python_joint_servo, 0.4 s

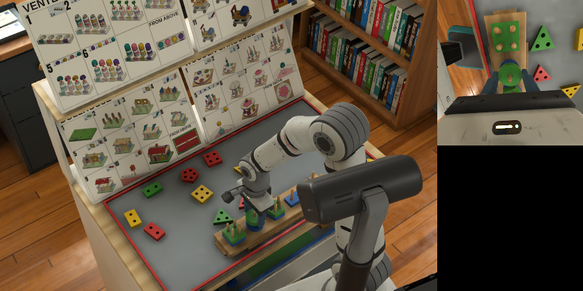R joints -21 13 135 0 32 -81, 390 126 916, 0 0 -100, 98 21 0, 51. Torso joints 480. Base. Camera -503 559 2299, 63 -24 -74, -38 -92 -3
arm.servo_j([-0.364, 0.219, 2.361, 0.002, 0.557, -1.418])
arm.gripper.move(0.051)
torso.move(0.480)
base.move(0.000, 0.000, 0.000)

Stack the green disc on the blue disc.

arm.servo_j([-0.365, 0.258, 2.371, -0.002, 0.511, -1.416])
arm.gripper.move(0.047)
